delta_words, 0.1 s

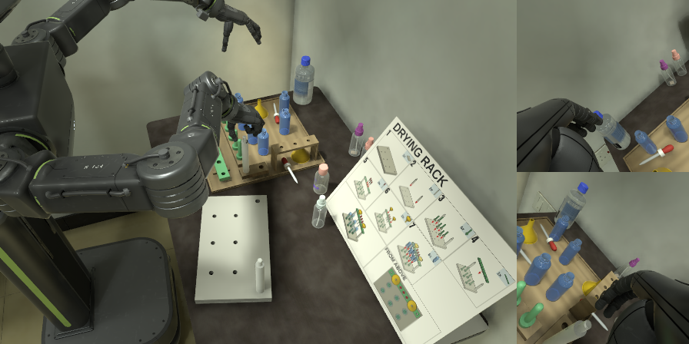R -42 707 758, -1 100 0, 87 1 49, 40, tips 13 13 104, 20 66 105, 5 65 105, -8 34 55, -18 33 50. L -54 611 1024, 12 99 -6, -97 10 -24, 81, tips 13 10 103, 18 -89 104, 3 -90 105, -11 -90 102, -24 -88 86. Base. Camera 875, -1 75 67, 100 1 0

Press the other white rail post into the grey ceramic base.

R left 1 down 26 away 3 tipaway 0 open 1t500500500i500500500m500500500r500500500l500500500 L right 0 B500500500
